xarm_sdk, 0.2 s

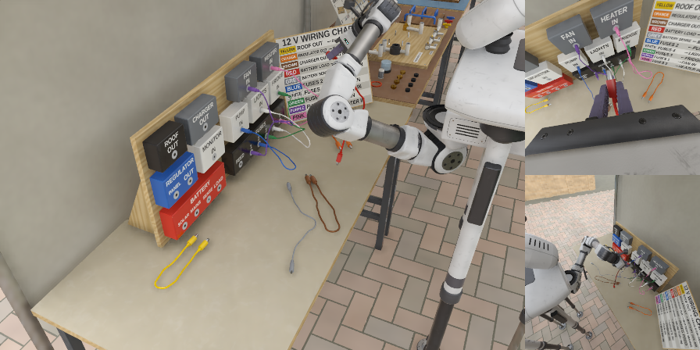R 621 -150 444, 69 -13 -72, -18 -98 0, 16. Base. Camera 145 1166 1051, 39 -69 -61, -88 -46 -4
arm.set_servo_cartesian([620.7, -149.5, 443.7, 179.9, -44.3, -10.5])
arm.set_gripper_position(120)
base.move(0.0, 0.0, 0.0)

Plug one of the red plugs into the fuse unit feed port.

arm.set_servo_cartesian([625.1, -114.3, 442.9, 179.9, -43.8, -8.2])
arm.set_gripper_position(1)
base.move(-0.1, 0.0, 0.0)
